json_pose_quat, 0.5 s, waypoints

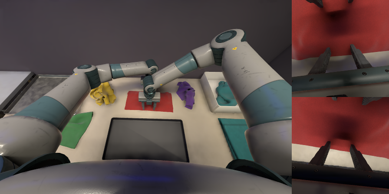R 488 -8 14, 0 0 -100, 0 -100 0, 63. L 622 -14 14, 0 0 -100, 0 100 0, 63. Base. Camera 128 2 681, 56 2 -83, 3 -100 0
{"right": {"position": [0.488, -0.008, 0.014], "rotation": [0.000, -1.000, 0.002, 0.001], "gripper": 0.063}, "left": {"position": [0.622, -0.014, 0.014], "rotation": [0.001, 0.002, -1.000, 0.000], "gripper": 0.063}, "base": [0.000, 0.000, 0.000]}

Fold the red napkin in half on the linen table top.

{"right": {"position": [0.460, -0.008, 0.012], "rotation": [0.001, -1.000, 0.003, 0.003]}, "left": {"position": [0.595, -0.013, 0.013], "rotation": [0.002, 0.002, -1.000, -0.001]}}
